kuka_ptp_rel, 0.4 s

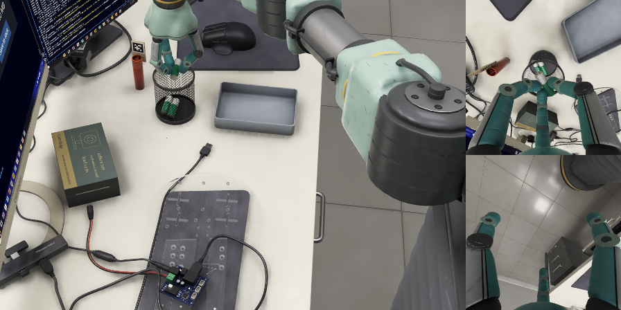R joints 90 40 -82 97 -131 122 105, 518 -216 1038, 0 0 -100, 0 100 0, 142, tips 0 -82 147, 71 41 147, -71 41 147. L joints 78 19 97 36 -57 -95 63, 549 573 860, 0 0 -100, 1 -100 0, 10, tips 0 17 146, 8 -7 143, -8 -7 143. Torso joints 405. Camera -431 359 1708, 67 6 -74, 12 -99 2

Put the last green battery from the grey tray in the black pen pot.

L: PTP_REL {A1 -0.66, A2 0.19, A3 0.07, A4 -0.62, A5 0.18, A6 0.57, A7 0.09}
L: GRIP(0.0)
